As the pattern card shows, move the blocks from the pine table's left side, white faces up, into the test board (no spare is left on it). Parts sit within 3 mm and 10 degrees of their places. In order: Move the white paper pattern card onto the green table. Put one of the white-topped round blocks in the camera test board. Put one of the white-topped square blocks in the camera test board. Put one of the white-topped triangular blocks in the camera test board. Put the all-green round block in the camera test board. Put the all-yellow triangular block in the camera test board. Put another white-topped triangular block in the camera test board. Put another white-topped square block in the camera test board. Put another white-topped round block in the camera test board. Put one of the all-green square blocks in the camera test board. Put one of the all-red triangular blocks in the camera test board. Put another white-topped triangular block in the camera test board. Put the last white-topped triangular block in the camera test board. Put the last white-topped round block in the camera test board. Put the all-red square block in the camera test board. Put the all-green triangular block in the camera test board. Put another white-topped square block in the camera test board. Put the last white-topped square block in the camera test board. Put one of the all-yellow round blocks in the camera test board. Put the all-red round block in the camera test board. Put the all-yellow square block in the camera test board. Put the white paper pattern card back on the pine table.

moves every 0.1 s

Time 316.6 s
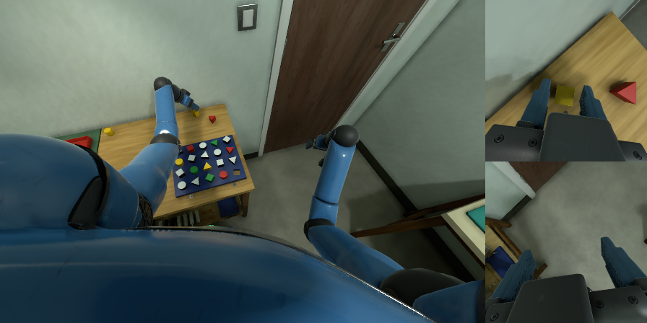C560 R590654356512590542597500474094e567645266 L434662433530586542582500442043e436615331

hold
hold
hold
L500511499
L500521499
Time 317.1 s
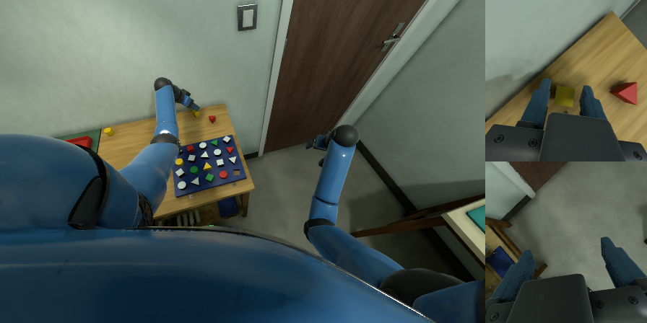C560 R590654356512590542597500474094e567645266 L435664433530586542582500442043e436616331

L500519499
L500511500
L500505500
L500501500
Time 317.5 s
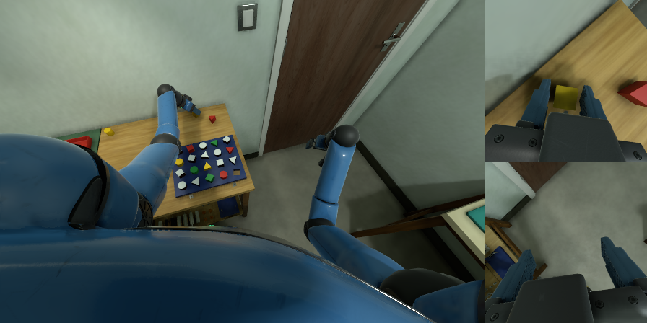C560 R590654355512590542597500474094e567645266 L435670433530586542582500442043e436615331

hold
L500500499500500500460
L499499499500500500460
L499499500500500500460
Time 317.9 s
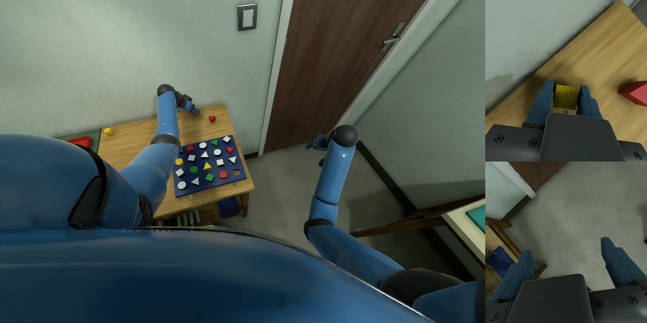C560 R590654356512590542597500474094e567645266 L434670433530586542582500442029e436616330

L500500500500500500465
hold
hold
L501497499
L503484496500499500500
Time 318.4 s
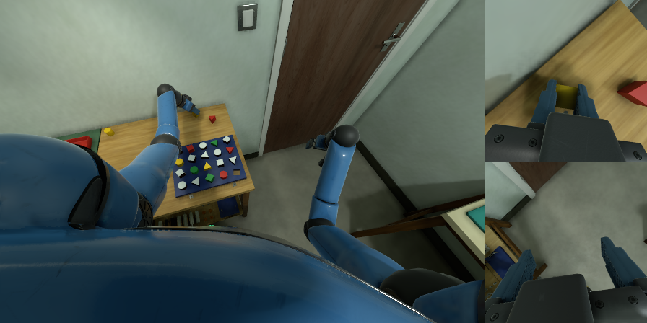C560 R590654355512590542597500474094e567645266 L435669432530586542582500442028e436616330

L507470490500498500500
L514468479500496500500
L520473469500495500500
L525484461500493500500
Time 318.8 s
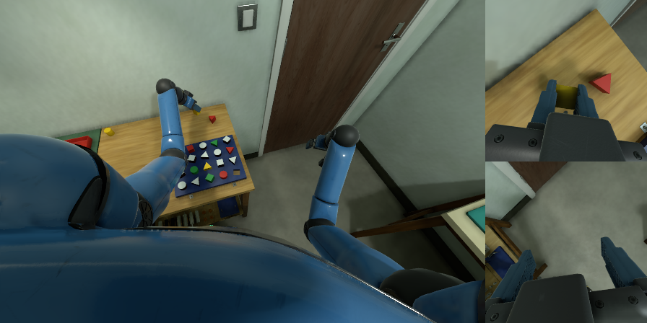C560 R590654356512590542597500474094e567645266 L441656422526586545586501448028e440626322

L527494457499492500500
L529499455499492499500
L529500455500492499500
L529500455500492500500
